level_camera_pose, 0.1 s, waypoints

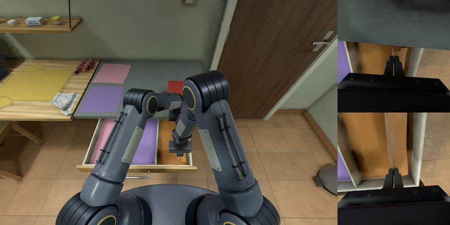R 57 783 317, 0 100 0, 100 0 0, 2. L 56 783 510, 0 100 0, 100 0 0, 3. Base. Head 0 52. Camera 1536, 0 79 61, 100 0 0
R514696329500600500600500500002 L514696377500600500600500500003 B500500500 E500500

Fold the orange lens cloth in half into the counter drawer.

R508700329500600500600500500000 L508699377501600500600499500000
